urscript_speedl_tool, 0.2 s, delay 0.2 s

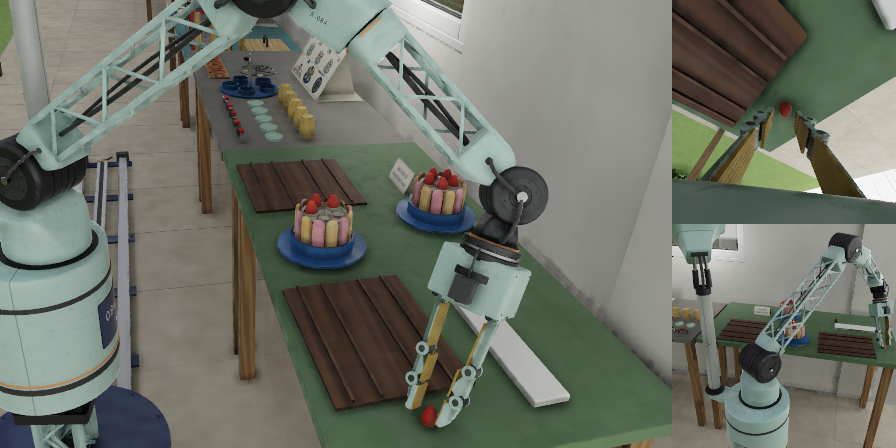R 197 699 745, -27 91 -33, 78 0 -63, 42. Base. Camera 743, 3 47 88, 100 -7 0

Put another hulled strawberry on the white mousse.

speedl(in_tool([0.008, 0.005, 0.022, 0.00, 0.00, 0.00]), a=5)
rq_move(195)
set_base([0.000, 0.000, 0.00])
